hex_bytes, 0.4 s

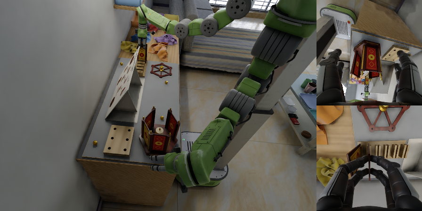R -67 678 1219, -1 100 0, -7 0 -100, 0, tips 18 -6 145, 18 7 146, -18 7 146, -18 -6 146. L 101 639 298, -10 87 49, -98 0 -20, 126, tips 18 74 147, 18 -74 147, -18 -74 147, -18 74 147. Base. Camera 1645, 6 74 67, 100 -8 0

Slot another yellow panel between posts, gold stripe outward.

8E37FD5BC800800800FFF800800800800800800800800800800800800800800800800800800000800800800800800800800800800800800800800800800
